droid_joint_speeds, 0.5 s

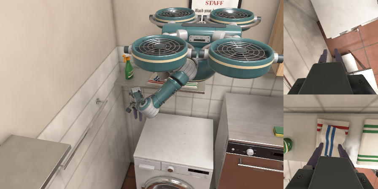R joints -13 44 24 117 41 -107 94, 243 -413 1392, 10 -14 -98, -99 5 -11, 50. L joints 44 35 -77 100 53 -71 -46, 299 93 1292, 6 -18 -98, -95 30 -11, 24. Torso joints 1092. Camera -40 1141 2225, 23 -79 -56, -97 -25 -5

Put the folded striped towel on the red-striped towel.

[-0.68, -0.58, 0.72, 0.33, 0.07, 0.67, -0.46, 0.40, 0.00, 0.00, 0.00, 0.00, 0.00, 0.00, 0.00, 0.70, 0.000]
